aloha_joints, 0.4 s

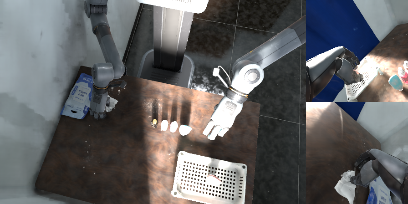R joints 0 26 -30 109 -2 -71 45, 505 -201 25, -7 -2 -100, 99 -14 -6, 36, tips 17 21 124, 26 73 125, 6 73 125, -15 73 121. L joints 38 99 -61 134 22 -32 76, 542 243 251, 26 -6 -96, -93 25 -26, 30, tips 17 -23 123, 26 -70 124, 6 -70 125, -13 -40 66. Torso joints 704. Camera 762 92 1019, -33 -8 -94, -23 97 0
[0.662, 1.721, -1.070, 2.334, 0.389, -0.558, 1.327, 0.31, 0.017, -0.023, 0.123, 0.026, -0.070, 0.124, 0.006, -0.070, 0.125, -0.013, -0.040, 0.066, -0.006, 0.450, -0.522, 1.899, -0.038, -1.245, 0.789, 0.37, 0.017, 0.021, 0.124, 0.026, 0.073, 0.125, 0.006, 0.073, 0.125, -0.015, 0.073, 0.121, 0.704]

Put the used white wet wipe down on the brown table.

[0.662, 1.721, -1.070, 2.335, 0.389, -0.558, 1.327, 0.32, 0.016, -0.024, 0.123, 0.026, -0.070, 0.124, 0.006, -0.070, 0.124, -0.013, -0.040, 0.066, 0.009, 0.488, -0.447, 2.083, 0.031, -1.396, 0.727, 0.37, 0.017, 0.021, 0.124, 0.026, 0.073, 0.124, 0.006, 0.073, 0.125, -0.014, 0.074, 0.121, 0.704]
